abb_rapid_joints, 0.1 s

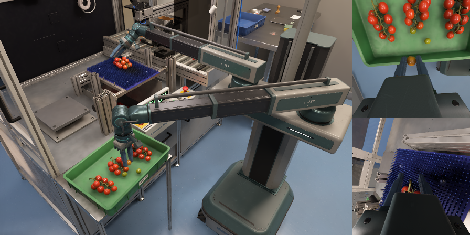R joints 93 192 192 50 -75 -16, 179 -1024 240, 73 -29 -62, -68 -23 -69, 34. L joints -40 200 209 0 -89 -46, 674 -351 150, 0 -1 -100, -100 -8 0, 21. Torso joints 645. Camera 1085 240 935, -61 -49 -62, -63 77 0
T_ROB_R: MoveAbsJ [93.3,191.5,191.5,50.5,-75.5,-16.4], vmax, fine, tool0;
T_ROB_R: g_MoveTo 34.1;
T_ROB_L: MoveAbsJ [-39.7,200.5,208.7,0.4,-89.4,-45.8], vmax, fine, tool0;
T_ROB_L: g_MoveTo 21.2;
Set_torso [644.9];

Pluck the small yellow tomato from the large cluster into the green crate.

T_ROB_R: MoveAbsJ [92.6,175.7,175.7,49.8,-65.5,-18.7], vmax, fine, tool0;
T_ROB_L: g_MoveTo 18.1;
